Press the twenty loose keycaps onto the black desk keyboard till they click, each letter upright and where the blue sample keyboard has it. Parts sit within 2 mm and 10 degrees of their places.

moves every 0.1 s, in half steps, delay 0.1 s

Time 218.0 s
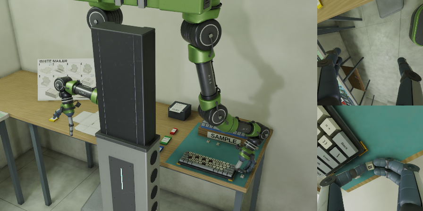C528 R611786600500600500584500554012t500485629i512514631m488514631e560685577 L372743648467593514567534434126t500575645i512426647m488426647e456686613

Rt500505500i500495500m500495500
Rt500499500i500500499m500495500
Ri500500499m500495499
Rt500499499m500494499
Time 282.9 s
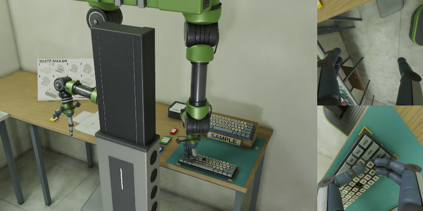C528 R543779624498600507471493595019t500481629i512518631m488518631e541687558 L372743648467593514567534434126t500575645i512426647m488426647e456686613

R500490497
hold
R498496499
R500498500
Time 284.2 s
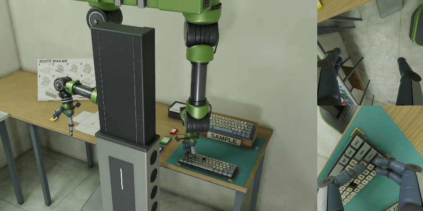C528 R542778628497600509471490595020t500481629i512518631m488518631e541687560 L372743648467593514567534434126t500575645i512426647m488426647e456686613

R500510500
hold
Rt500499501
hold
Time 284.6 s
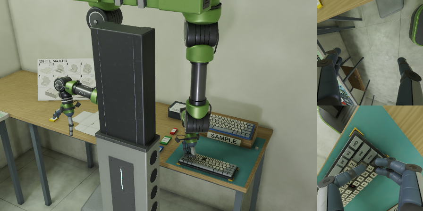C528 R542779628497599510471490595019t500482628i512518631m488518631e541687561 L372743648467593514567534434126t500575645i512426647m488426647e456686613

Rt500498502
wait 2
R510488503504510501500t500493502i500504500m500504500
R524472505509524501500t500492502
R546442508514552501500t500490501i500506500m500506500
R568418512520576500500t500496500
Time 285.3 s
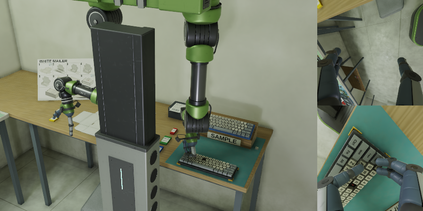C528 R543778629497599511475488596027t500477630i512521631m488521631e541687560 L372743648467593514567534434126t500575645i512426647m488426647e456686613

R587406516524598498500t500499499
R598408519525612496500
R602430522519618494500t500501499
R606454525510622497500
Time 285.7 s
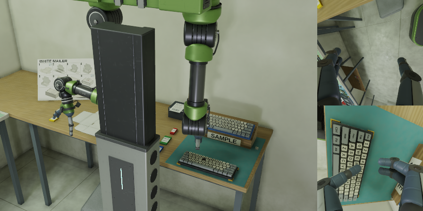C528 R556764632506597523522476595034t500473630i512525631m488525631e538686554 L372743648467593514567534434126t500575645i512426647m488426647e456686613

R607478526499622502500
R609490527490622510500
R611496528489622519500
R613498528488622526500
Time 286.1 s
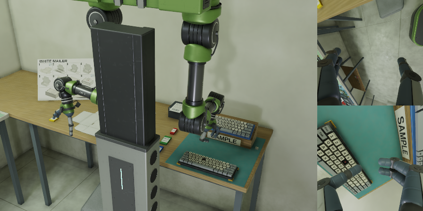C528 R573759636520597516577475559034t500474629i512525631m488525631e538687561 L372743648467593514567534434126t500575645i512426647m488426647e456686613

R614498526492620529500
R613496525497620528500
R611496524500620520500
R610496522503622512500
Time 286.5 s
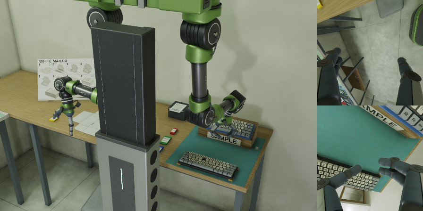C528 R591759640510600500599490497034t500474629i512525631m488525631e548687576 L372743648467593514567534434126t500575645i512426647m488426647e456686613

R608498521503622507500
R608498521503622502500
R608498524504622501500
R608498524504622501500
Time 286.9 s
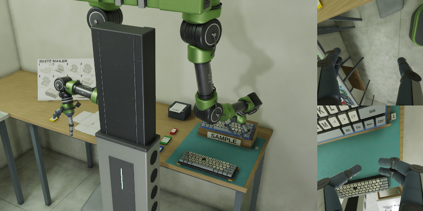C528 R609759644502600497575496434034t500474629i512525631m488525631e556685580 L372743648467593514567534434126t500575645i512426647m488426647e456686613

R608500524503622500500
R607504523504622498500
R602520522502616497500
R594540521504606495500
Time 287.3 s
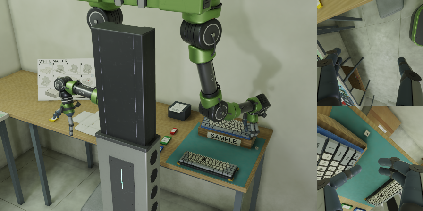C528 R627759648499600497516498401034t500474629i512525631m488525631e562683583 L372743648467593514567534434126t500575645i512426647m488426647e456686613

R574566517504584495500
R552584510504560495500
R528580506501534496500
R512564501
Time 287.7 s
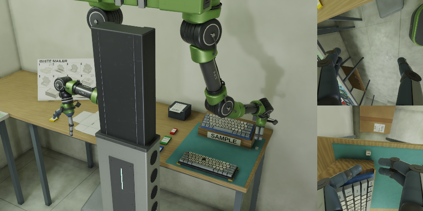C528 R640768651498600500465499406034t500474629i512525631m488525631e570680588 L372743648467593514567534434126t500575645i512426647m488426647e456686613

R503538500
hold
hold
hold
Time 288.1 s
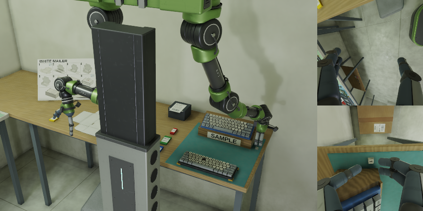C528 R642776652499600500459499409034t500474629i512525631m488525631e574678592 L372743648467593514567534434126t500575645i512426647m488426647e456686613

hold
R498500499500500500500
hold
R496506499t500501499i500499499m500498499
R493518500t500504499i500497499m500497499
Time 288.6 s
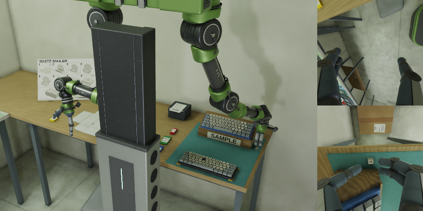C528 R642776652500600500459500409034t500474629i512525631m488525631e574678592 L372743648467593514567534434126t500575645i512426647m488426647e456686613

R489532502500502500500t500501500i500499500m500499500
R489542505t500502499i500498499m500498499
R491542506t500500501i500499500m500499500
R493536503t500502499i500498499m500498499
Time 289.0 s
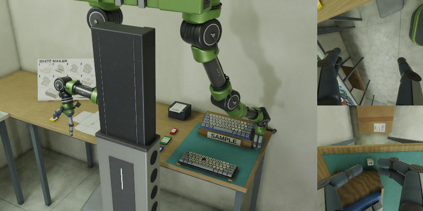C528 R641781652500600500458500409030t500476629i512523630m488523631e576676594 L372743648467593514567534434126t500575645i512426647m488426647e456686613

R496524499501500498500t500500501i500500501m500499500
Rt500502499i500498500m500498500
Rt500500501i500500501m500500501
hold
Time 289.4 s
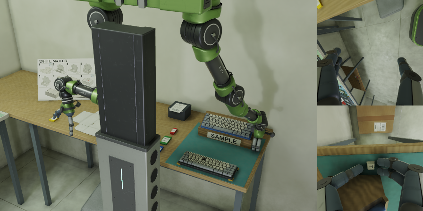C528 R640786653500600500458500409028t500477629i512522630m488521630e581673598 L372743648467593514567534434126t500575645i512426647m488426647e456686613

Rt500504501i500495500m500495500
Ri500495500m500495500
Rt500505500i500495500m500495500
Rt500505500i500495500m500495500
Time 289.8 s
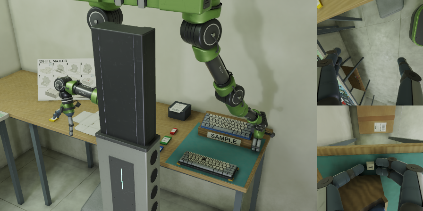C528 R640786653500600500458500409022t500480630i512519631m488518631e581673598 L372743648467593514567534434126t500575645i512426647m488426647e456686613

Rt500505500i500495500m500495500
Rt500505500i500495500m500495500
Rt500505500i500495500m500495500
Rt500501500i500499500m500499500
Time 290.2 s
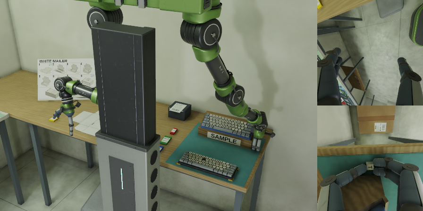C528 R640786653500600500458500409011t500485630i512514631m488513631e581673598 L372743648467593514567534434126t500575645i512426647m488426647e456686613

Rt500502498i500498498m500498498
Rt500503497
Rt500504498i500496498m500496498
hold
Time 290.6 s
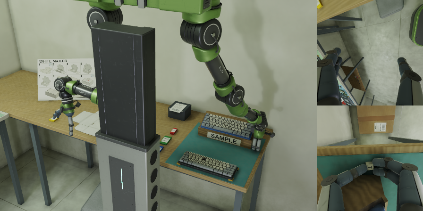C528 R640786653500600500458500409010t500486629i512513631m488513631e581673598 L372743648467593514567534434126t500575645i512426647m488426647e456686613

hold
hold
hold
hold
hold
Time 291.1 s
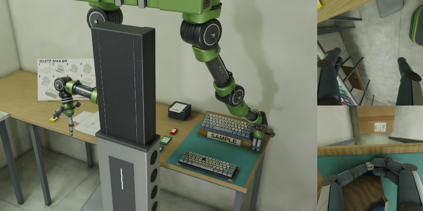C528 R640786653500600500458500409009t500486629i512513631m488512631e581673598 L372743648467593514567534434126t500575645i512426647m488426647e456686613

R497498498
hold
hold
hold
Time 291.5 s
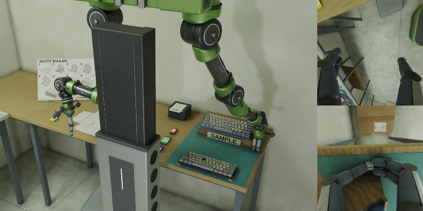C528 R640786653500600500458500409009t500486629i512513631m488512631e581673598 L372743648467593514567534434126t500575645i512426647m488426647e456686613

hold
R495498494
R492496487
R483496473
R473496458
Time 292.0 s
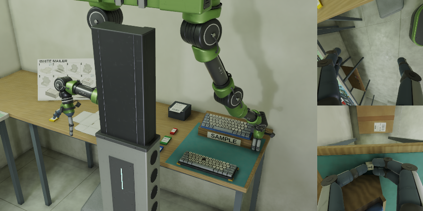C528 R639786652500600500458500409009t500486629i512513631m488512631e579674596 L372743648467593514567534434126t500575645i512426647m488426647e456686613

R464496447
R457498440
R455498436
R455498436
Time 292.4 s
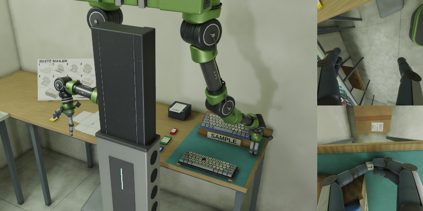C528 R634785643500600500458500409009t500486629i512513631m488512631e569681588 L372743648467593514567534434126t500575645i512426647m488426647e456686613

R457498440
R461500445
R470500456
R479500468
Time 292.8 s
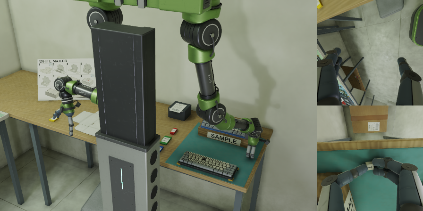C528 R627785634500600500458500409009t500486629i512513631m488512631e558685579 L372743648467593514567534434126t500575645i512426647m488426647e456686613

R488500482
R494502491t500502499i500497498m500497498
Rt500501500i500499500m500499500
Rt500499500i500501500m500501500
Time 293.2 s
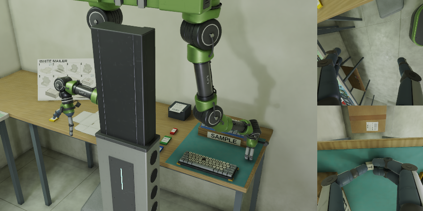C528 R625786631500600500458500409009t500486629i512513631m488512631e555686576 L372743648467593514567534434126t500575645i512426647m488426647e456686613

Rt500498500i500502500m500502500
Rt500496500i500504500m500504500
Rt500495500i500505500m500505500
Rt500493500i500508500m500508500
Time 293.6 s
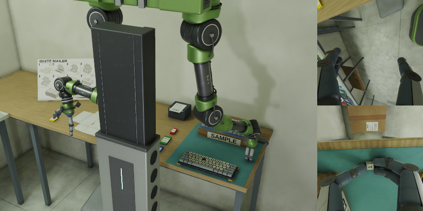C528 R625786631500600500458500409015t500483629i512515631m488515631e555686576 L372743648467593514567534434126t500575645i512426647m488426647e456686613

hold
hold
hold
R498496499t500496500i500503499m500504499
R498488499
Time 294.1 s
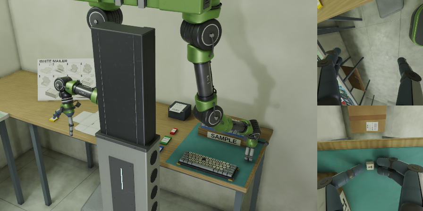C528 R625786631500600500458500409028t500477629i512522631m488522631e555686576 L372743648467593514567534434126t500575645i512426647m488426647e456686613

R498476499
R500460497i500501500m500501500
R498450496
R500452497
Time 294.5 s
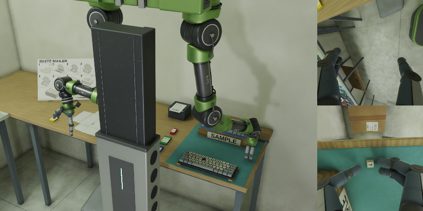C528 R625783631500600500458500409034t500474629i512524630m488525630e553686575 L372743648467593514567534434126t500575645i512426647m488426647e456686613

R498462499
R498478499
hold
hold
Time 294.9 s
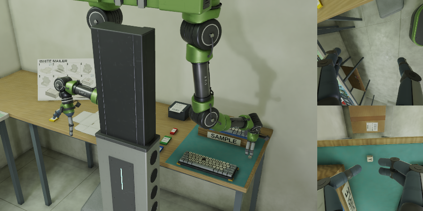C528 R625776631500600500458500409034t500474629i512525630m488525630e550686573 L372743648467593514567534434126t500575645i512426647m488426647e456686613

hold
hold
R500492500500488500500
R500484500502474501500
R499482502502448501500
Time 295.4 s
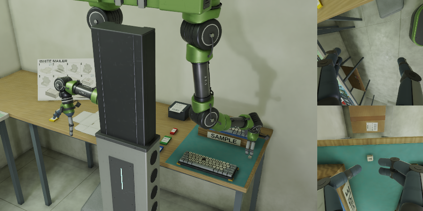C528 R625776631500600500459500409034t500474629i512525630m488525630e550686573 L372743648467593514567534434126t500575645i512426647m488426647e456686613

R499484502500426500500
R498496503500408500500
R499504504500404500500
R499514504502420501500
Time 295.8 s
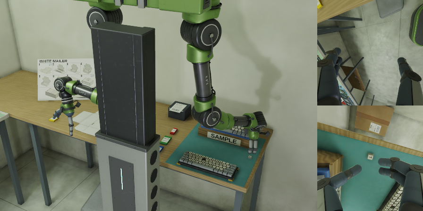C528 R625774631500600499493499400034t500474629i512525630m488525630e554686575 L372743648467593514567534434126t500575645i512426647m488426647e456686613

R499516504502440501500
R499514502500466503500
hold
hold
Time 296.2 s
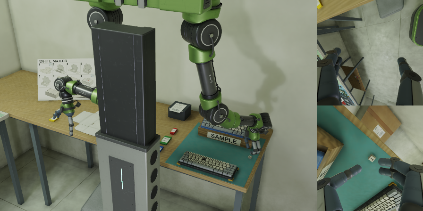C528 R625776632500600500531500405034t500474629i512525630m488525630e561684579 L372743648467593514567534434126t500575645i512426647m488426647e456686613

R497500498500498500500
hold
hold
hold
hold
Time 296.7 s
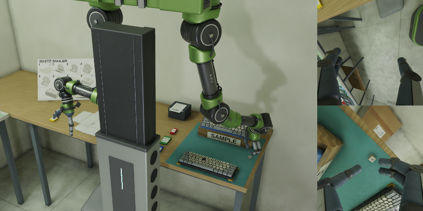C528 R625777632499600500534500406034t500474629i512525630m488525630e562684579 L372743648467593514567534434126t500575645i512426647m488426647e456686613

R500512497500502500500t500501500m500499500
R500526497501504498500t500503498i500498499m500498499
R500540497t500505500i500495500m500495500
R500544497501504498500
R500538500t500504501i500496501m500496501
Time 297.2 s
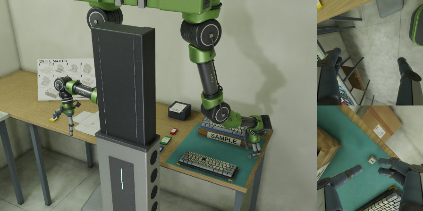C528 R625780632500600500532500405030t500476628i512523630m488523630e564684580 L372743648467593514567534434126t500575645i512426647m488426647e456686613

R498530499t500501500i500499500m500499500
R498518499t500501500i500499500m500498500
Rm500499500
hold
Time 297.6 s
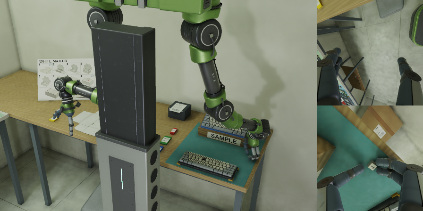C528 R625786632500600500531500405024t500479629i512520630m488520631e567682582 L372743648467593514567534434126t500575645i512426647m488426647e456686613

Rt500504500i500496500m500496500
Rt500505500i500495500m500495500
Rm500495500
Rt500505500i500495500m500495500
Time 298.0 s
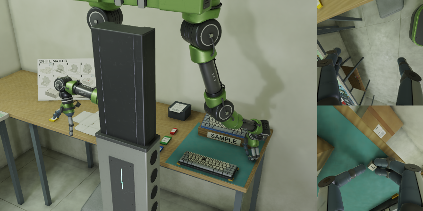C528 R625786632500600500531500405016t500483629i512516630m488516631e567682582 L372743648467593514567534434126t500575645i512426647m488426647e456686613

Rt500505500i500495500m500495500
Rt500505500i500495500m500495500
Rt500501499i500499499m500499499
Rt500503497i500498498m500498498
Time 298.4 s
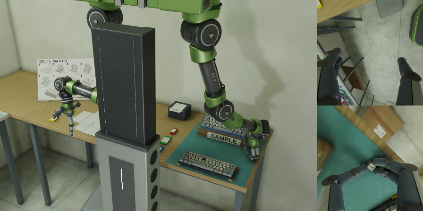C528 R625786632500600500531500405010t500486630i512513631m488513632e567682582 L372743648467593514567534434126t500575645i512426647m488426647e456686613

Rt500504497i500497498m500497498
Rm500497498
Rm500496498
Ri500496498
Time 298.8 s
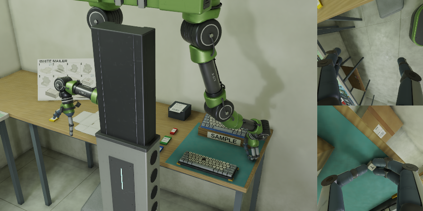C528 R625786632500600500531500405009t500487629i512514631m488513631e567682582 L372743648467593514567534434126t500575645i512426647m488426647e456686613

hold
hold
R498496499
R498490499
R498480499
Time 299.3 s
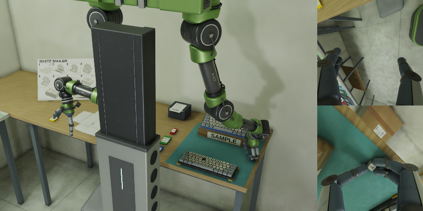C528 R625786632500600500531500405009t500487629i512514631m488513631e567682582 L372743648467593514567534434126t500575645i512426647m488426647e456686613

R498470499500496500500
R498460499500486500500
R500454500500472500500
R500458500500454500500
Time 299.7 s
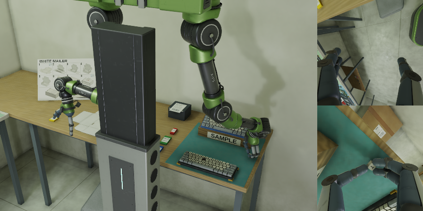C528 R625782632500600500534500406009t500487628i512513631m488512631e564683580 L372743648467593514567534434126t500575645i512426647m488426647e456686613

R500466500500440500500
R501478498498432499500
R498488499497428500500
R498494499498426499500
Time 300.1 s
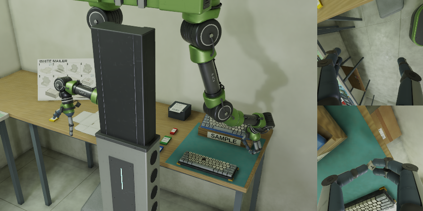C528 R625776632501600500559499419009t500487628i512513631m488512631e567682582 L372743648467593514567534434126t500575645i512426647m488426647e456686613

R498496499500424500500
R497498498500424500500
R492498497498424499500
R479498495498424499500
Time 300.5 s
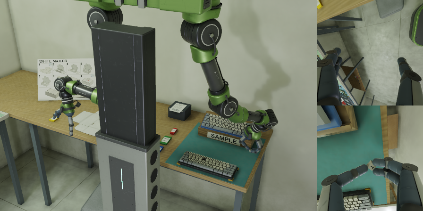C528 R625776632502600500587498451008t500487628i512513631m488512631e573680586 L372743648467593514567534434126t500575645i512426647m488426647e456686613

R464498491498424499500t500502500
R448498490498426499500
R433498486498426499500
R423498484500426500500
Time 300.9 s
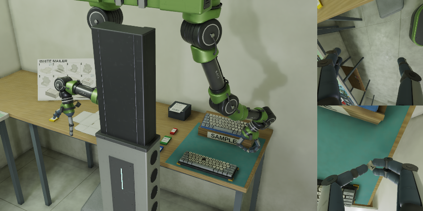C528 R621776631503600500600497491009t500487629i512513631m488512631e572679588 L372743648467593514567534434126t500575645i512426647m488426647e456686613

R420498481500424500500
R418498480500424500500
R418500480501424498500
R418500480501426498500
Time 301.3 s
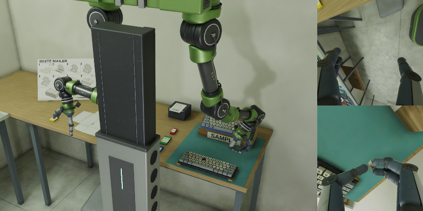C528 R608776629503600501594497533009t500487629i512513631m488512631e562683585 L372743648467593514567534434126t500575645i512426647m488426647e456686613

R417500482501426498500
R418498483501424498500
R418498483501424498500
R420500481500424500500
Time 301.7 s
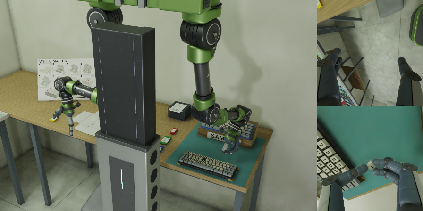C528 R595776626503600504572495569009t500487629i512513631m488512631e551686579 L372743648467593514567534434126t500575645i512426647m488426647e456686613

R418500480500426500500
R421500480500426500500
R421500480503424500500
R420500481503424500500
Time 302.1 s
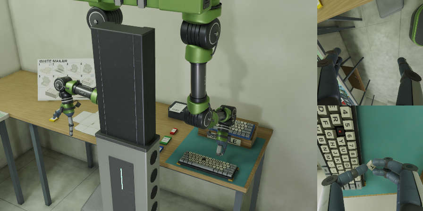C528 R582776624502600505537495593009t500487629i512513631m488512631e543687571 L372743648467593514567534434126t500575645i512426647m488426647e456686613

R420500481503426500500
R424498482502430501500
R431498482502436501500
R446500486502448501500
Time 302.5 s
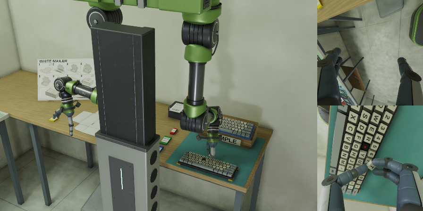C528 R569776621500600506496494600009t500487629i512513631m488512631e538687561 L372743648467593514567534434126t500575645i512426647m488426647e456686613

R461500489502464501500
R479500495502480501500
hold
hold
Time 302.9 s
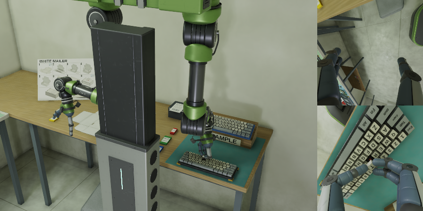C528 R561776619498600506472493596009t500487629i512513631m488512630e538686556 L372743648467593514567534434126t500575645i512426647m488426647e456686613

hold
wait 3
Ri500495497
hold
hold
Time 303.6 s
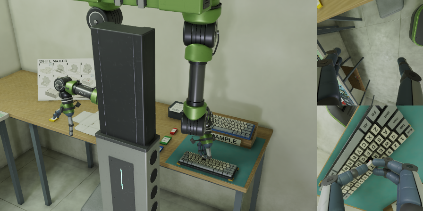C528 R561776619498600507471493596009t500487629i512513631m488512630e538686555 L372743648467593514567534434126t500575645i512426647m488426647e456686613

R501506498500498500500
R501510498
R501514498
R500516500
R500514500501500498500
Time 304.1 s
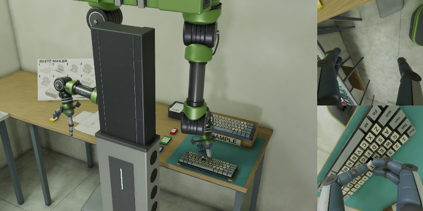C528 R561777619498600506471493595009t500487629i512513631m488512630e538686556 L372743648467593514567534434126t500575645i512426647m488426647e456686613

R500512500t500502499i500497498m500498499
Rt500501500i500499500m500499500
Rt500499500i500501500m500501500
Rt500498500i500502500m500502500
